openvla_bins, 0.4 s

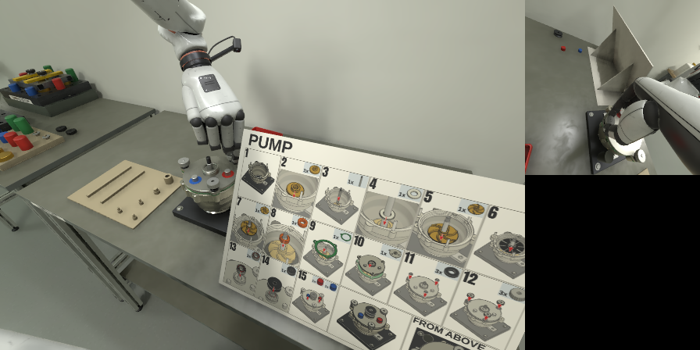R -75 -54 581, 5 77 63, 46 54 -70, 6, tips 21 48 176, 22 88 178, 9 64 89, -15 61 79, -31 59 72. Camera 1321, -5 -77 -63

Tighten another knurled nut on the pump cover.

129 128 128 131 175 167 0 128 128 128 128 128 128 128 128 128 128 128 128 128 128 128
